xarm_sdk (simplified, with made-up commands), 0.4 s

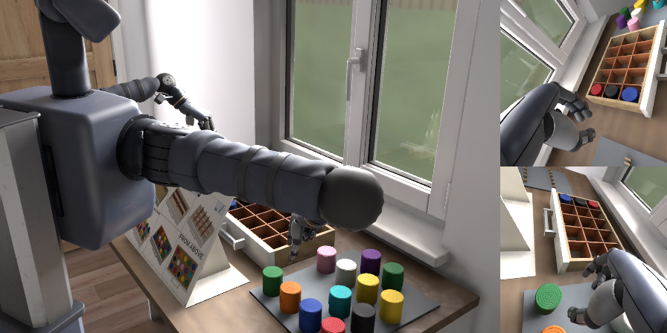R 365 -317 128, -11 23 -97, 87 49 2, 35, tips 15 13 124, 15 81 125, 6 44 74, -10 41 66, -22 39 59. L 653 158 243, 2 -9 -100, -31 95 -9, 16, tips 15 -31 125, 24 -62 125, 7 -63 125, -10 -40 66, -21 -39 60. Camera -529 -745 753, 79 48 -38, 51 -86 -2
right.set_servo_cartesian([365.1, -317.2, 128.0, 179.1, -14.8, 119.6])
right.set_gripper_position(308)
right.move_thumb(14.7, 12.5, 124.2)
right.move_index(15.2, 80.8, 125.2)
right.move_middle(6.4, 43.8, 74.4)
right.move_ring(-9.6, 40.5, 65.6)
right.move_little(-21.5, 39.2, 59.5)
left.set_servo_cartesian([653.4, 158.3, 242.9, -174.8, -0.2, -161.9])
left.set_gripper_position(140)
left.move_thumb(15.2, -31.4, 124.8)
left.move_index(23.7, -61.9, 125.0)
left.move_middle(6.6, -62.6, 124.8)
left.move_ring(-9.8, -40.3, 66.2)
left.move_little(-20.9, -38.8, 59.9)

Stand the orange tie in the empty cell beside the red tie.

right.set_servo_cartesian([300.7, -354.3, 110.7, 179.3, -14.9, 120.3])
right.set_gripper_position(309)
right.move_thumb(14.5, 12.5, 124.2)
right.move_index(15.3, 81.0, 125.2)
right.move_middle(6.5, 43.8, 74.6)
right.move_ring(-9.7, 40.8, 65.0)
right.move_little(-21.4, 39.2, 59.6)
left.set_servo_cartesian([653.5, 158.4, 243.3, -174.9, -0.2, -161.9])
left.set_gripper_position(139)
left.move_thumb(15.2, -31.5, 124.8)
left.move_index(23.7, -61.8, 125.0)
left.move_middle(6.6, -63.5, 125.4)
left.move_ring(-9.9, -40.3, 66.2)
left.move_little(-20.7, -38.7, 59.9)
